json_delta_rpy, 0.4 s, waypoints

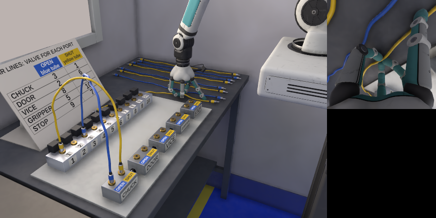R 550 -186 867, 1 -1 -100, 16 99 -1, 3, tips 0 -10 133, 99 -33 140, 6 7 132, -6 8 133, -90 -29 144. Base. Camera 54 900 1442, 42 -77 -47, -88 -47 -1

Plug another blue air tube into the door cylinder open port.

{"arm": {"position": {"x": -0.6, "y": 0.4, "z": -4.4}, "rotation": {"roll": 0.7, "pitch": 0.6, "yaw": 0.0}, "grip": 0.12, "thumb": {"thumb_x": 0.0, "thumb_y": -9.0, "thumb_z": 0.1}, "index": {"index_x": 13.5, "index_y": -3.3, "index_z": -11.2}, "middle": {"middle_x": 5.1, "middle_y": 8.0, "middle_z": 0.2}, "ring": {"ring_x": -5.2, "ring_y": 6.9, "ring_z": 0.0}, "little": {"little_x": -21.3, "little_y": -6.8, "little_z": -13.9}}, "base": {"forward": 0.1, "left": 0.0, "turn_left": 0.0}}
